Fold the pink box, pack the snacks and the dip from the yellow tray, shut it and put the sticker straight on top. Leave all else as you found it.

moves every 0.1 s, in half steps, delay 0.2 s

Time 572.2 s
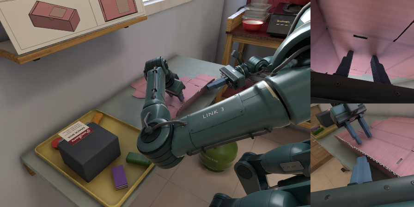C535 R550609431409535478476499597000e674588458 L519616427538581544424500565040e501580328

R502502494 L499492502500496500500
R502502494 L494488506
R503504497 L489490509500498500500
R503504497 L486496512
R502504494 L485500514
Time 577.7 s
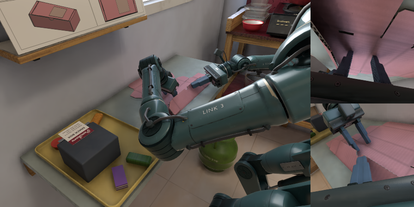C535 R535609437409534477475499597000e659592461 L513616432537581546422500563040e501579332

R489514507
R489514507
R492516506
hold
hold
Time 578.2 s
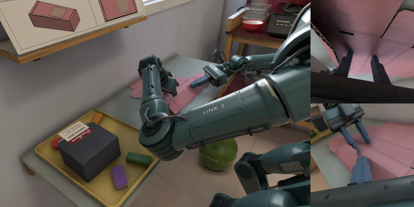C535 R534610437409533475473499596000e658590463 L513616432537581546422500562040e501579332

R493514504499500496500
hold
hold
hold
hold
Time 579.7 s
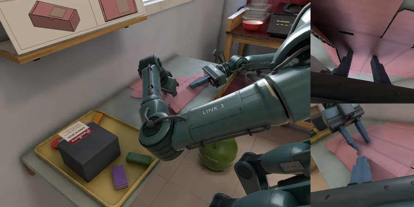C535 R534610437409534475473499596000e658590463 L513616432537581546422500563040e501579332

R513488498
R517488499
R520492502
R523496499
R526502497
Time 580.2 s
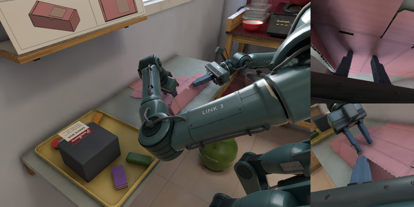C535 R536607436410534475473499596000e660589463 L513616432537581546422500563040e501579332

R526506497
R526510497
R526510497
R526508497
R525506499
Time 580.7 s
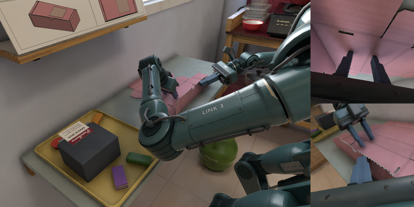C535 R544607435410535475473499596000e667587463 L513616432537581546422500563040e501579332

R523506499
R520506498
R515506498
R510502501
hold
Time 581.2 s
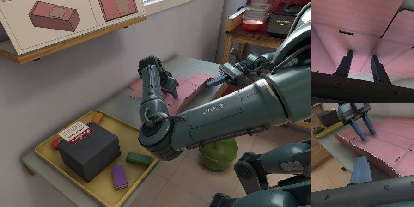C535 R551608434410535475473499596000e674583462 L513616432537581546422500563040e501579332

R499502502
hold
hold
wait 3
R502498507500498500514 L501522498
R507494512500496500510 L501514498
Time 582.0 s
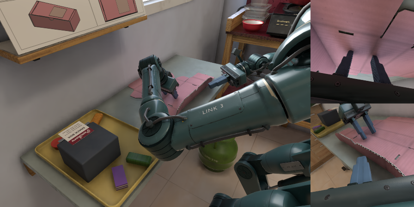C535 R552608434410535475473499596000e675582462 L513616432537581546422500563040e501579332

R512492516500494500500 L501502496e494492498
R515488519500492500507 L501490496
R516486517500492500500 L501480496
R514490521500494500500 L502476499
R514492523500496500500e504458516 L501480496
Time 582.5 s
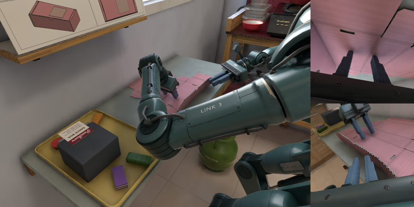C535 R555606438411535470468499595017e676573468 L513615431536582545422501563041e500578332

R515490526500496500509 L502480492500500500497
R520486523498490499500 L507476485502498499507
R525482528500488500508 L509472476505498497504
R524482532499488502500 L511474470506498495500
R515486534498488501509 L511474470504498495500
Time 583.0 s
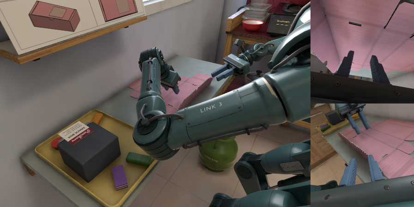C535 R560602444413535465462499593030e679564471 L515609429536581546421500562037e499576330

R502490536496486501500 L513474471503498497500
R490494539495486503510 L513472471503498497496
R485496542495486503500 L514474469505498497500
R485498543495486503510 L514476469507498498500
R483496541496486501500 L516486467510500501500
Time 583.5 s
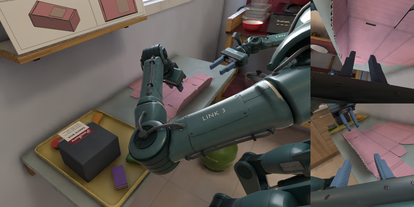C535 R561600454417532454451501587052e680566469 L518601421538578550420500560031e498575320

R484496539494486500510 L517494465513500506496
R484498539494488500500 L517496465514500508500
R485500542493488502510 L519498466515502507500
R485498543495486503500 L519498466515502507500
R483498543495486503509 L515502471514502508500
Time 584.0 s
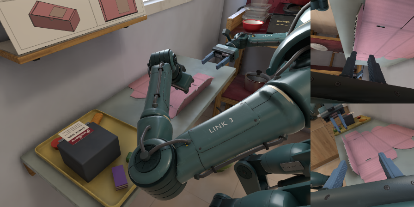C535 R557599465424528442441505580075e671573471 L522598412534574559420490559027e499574307

R481500540494486500500 L512514483510500507500
R479506535494486500507 L511524499506500502503
R474514530494488500500 L511532512
R470522522492488498507 L509538519500500500495
R469524520490486497500 L508540523
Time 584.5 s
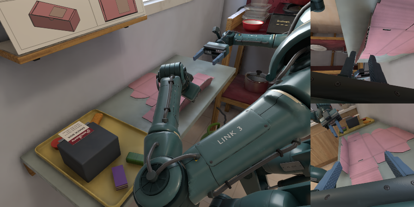C535 R552599475432523431430509571096e655578473 L526601407531569565421481558030e502574297

R467524519492486500505 L506536523
R469522518494490500500 L505532518e504512516
R475520513494492498500 L504526514
R484514512495494496500 L503520511
R489510507496494499500 L504514507
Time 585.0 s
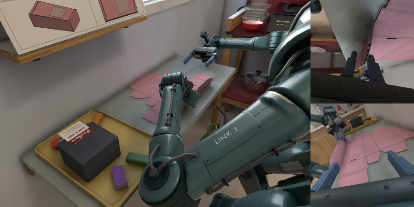C535 R544605480441518422423514562108e633579473 L528611413531569565421481558025e504580302

hold
L502502501
R500500500
hold
hold
hold
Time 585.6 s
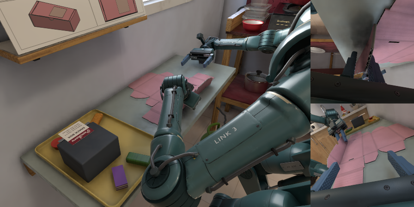C535 R542607481444517419421516559108e623577472 L528613414531569565421481558025e504581304

hold
hold
L498500499500500500496
hold
L500500500500500500491
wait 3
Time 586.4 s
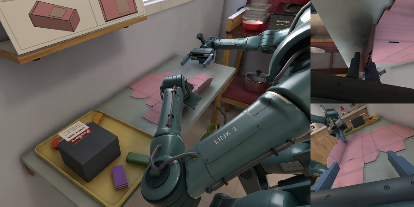C535 R542607481443517419421516559108e623577472 L528613414531569565421481558012e504581304

L500500500500500500495
hold
hold
hold
L500502500500500500495
hold
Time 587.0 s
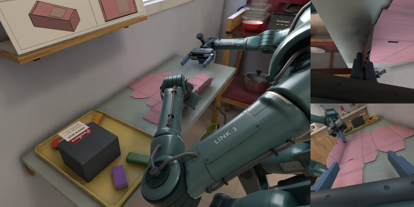C535 R542607481443517419421516559108e623577472 L528613414531569565421481558003e504581304

hold
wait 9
L502500499501500502500
L505500497505500506500
L507498496508500509500
L509496497509500511500
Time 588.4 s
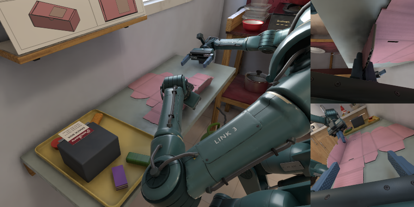C535 R542607481443517419421516559108e623577472 L528613414530569565421480558003e504581303

L511494497512500516500
L514494496513502519500
L512496495513502519500
L512496495514500517500
L511498497514500517500
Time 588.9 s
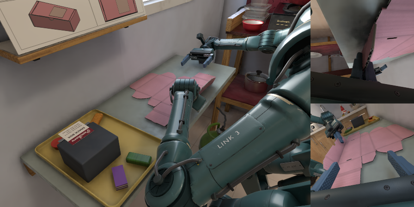C535 R542607481443517419421516559108e623577472 L531612413522566571425465556003e506582300

L509498497515500519500
L509498499515500519500
L509500499514500517500
L508500500512500516500
L506500500510500514500
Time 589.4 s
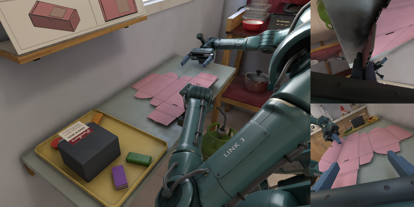C535 R542607481443517419421516559108e623577472 L534611412511560579433446550003e510585295

L504498499509500511500
L504498499506500508500
L502500499503500503500e501500496
L500500500502500501500
hold
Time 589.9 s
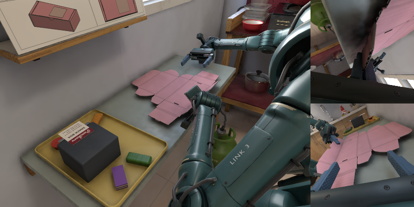C535 R542607481443517419421516559108e623577472 L536611412505554584439435545003e514588293

L500500500
hold
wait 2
R501498498501500498500 L500498500501500502500
L500498500503500505500
R501500498499500498500 L500498500505500506500
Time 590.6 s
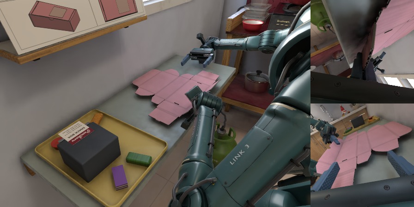C535 R542606481443517419421517559108e623577472 L536611412505553585440434545003e514588293

R499500498497500497500 L500498500506500508500
R497498495495500494500 L500496500509500511500
R497496495495500494500 L500496500509500511500
R497496495497502495500 L501496498509500511500
R495496494497502495500 L501496498509500511500
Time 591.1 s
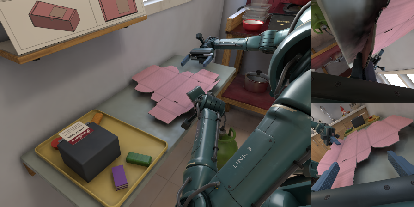C535 R541606480444517419422521558108e624577472 L536610412501549587445427541003e516589291

R497498495495500494500 L502496501509500511500
R497498497 L501496502508500509500
R499498498499500498500 L499498502505500506500
R499498498499500498500 L498500499503500505500
hold
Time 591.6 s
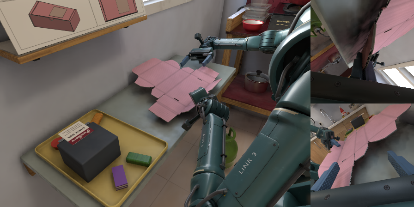C535 R541605479444517419423525558108e624577472 L536610412497542591452420536003e520592289

L500500500
hold
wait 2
R495500494
R491500489
R484500478
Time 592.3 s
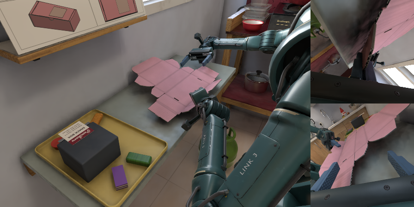C535 R540605479445517419423527558108e624577473 L536610412496542591453419535003e521592289

R477500472
R471500466
R468500461
R467502458
R467502458
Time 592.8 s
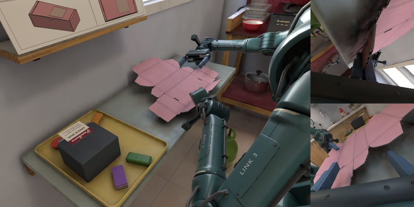C535 R535605472445517419423527558108e624579471 L536610412496542591453419535003e521592289

R470502462
R475500465
R480500475
R486500485
R492500493
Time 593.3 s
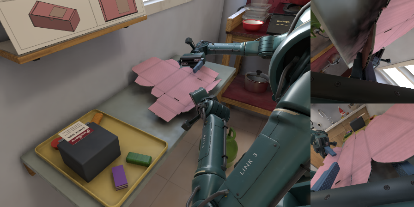C535 R527605462445517419423527558108e622582469 L536610412496542591453419535003e521592289

hold
R500500500
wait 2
L500500500499500498500
L500500500497500495500
L498502501495500490500
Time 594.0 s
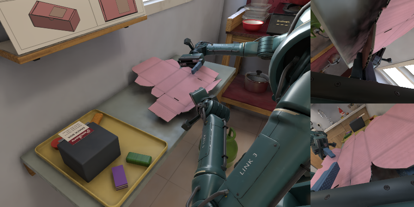C535 R525606460445517419423527558108e621582468 L536610412496542591453419535003e521592289

L498504501490500486500e475486513
L498506501486500483500
L499506502487500481500
L498506501487500481500
L498506501485500481500
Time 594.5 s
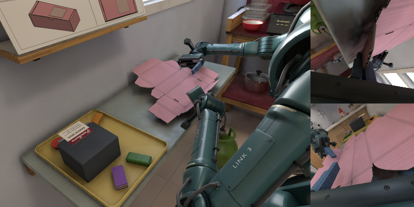C535 R525606460445517419423527558108e621583468 L535610412502549587444428542003e516589291

L498506501485500481500
L498504501485500481500
L498504501485500481500
L498502501485500481500
L498502501485500481500
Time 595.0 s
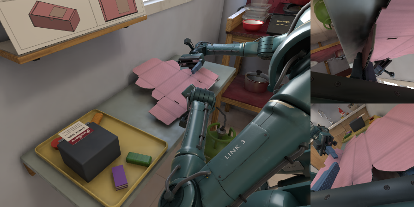C535 R525606460445517419423527558108e621583468 L535612412511558581434444549003e511586295

L498502501487500481500e483486516
L498502501488498484500
L496502501488498486500
L498502501491500489500
L498500501494500492500
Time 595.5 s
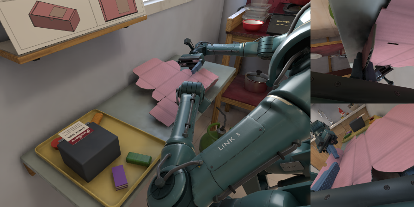C535 R525606460445517419423527558108e621583468 L534613413522566572425464555003e507583299

hold
hold
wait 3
L500500500500500500514
L502500501500500500506
hold
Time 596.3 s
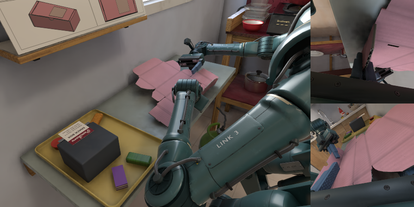C535 R525606460445517419423527558108e621583468 L533613413525567570423470557003e506583301

hold
L501498498500500500515
hold
L499496496500500500535
L501494496
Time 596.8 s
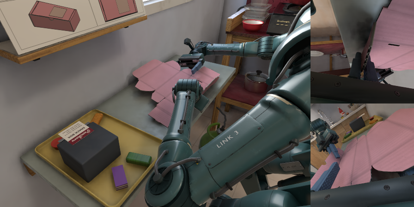C535 R525606460445517419423527558108e621583468 L534613413525567570423470557008e506583301

L500488494500500500520
L497478491
L494468486500500500504
L493462483
L492464485499500498500
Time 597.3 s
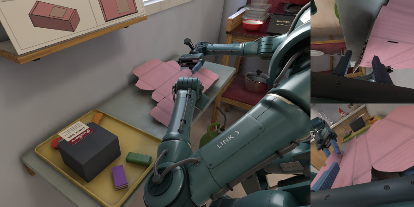C535 R525606460445517419423527558108e621583468 L534611412525567570423470557046e505581300

L491470489499500496500
L486480498498502487500
L481492507496502478500
L478500512496502474505
L478504512496502472500
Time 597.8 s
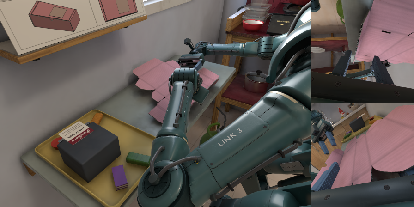C535 R525606460445517419423527558108e621583468 L532602408527567569423472557048e503576297

L477502514498502472500
L476502518498502472497
L479510521498502479500
L482520524
L489526524
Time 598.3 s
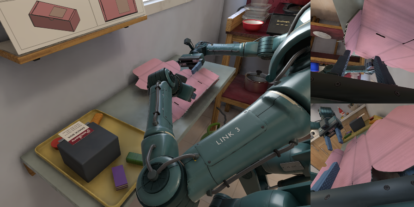C535 R525606460445517419423527558108e621583468 L526602411544560566420494559052e503578301

L492528520500500500500
L496524513
L498520508
L499512504
L499506502
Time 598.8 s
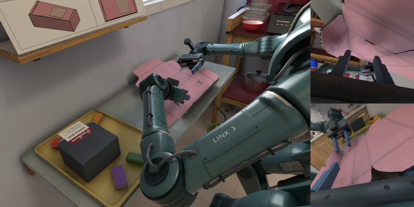C535 R525606460445517419423527558108e621583468 L522608417549557565420500560050e504582306

Le496494501
hold
hold
hold
L500502500
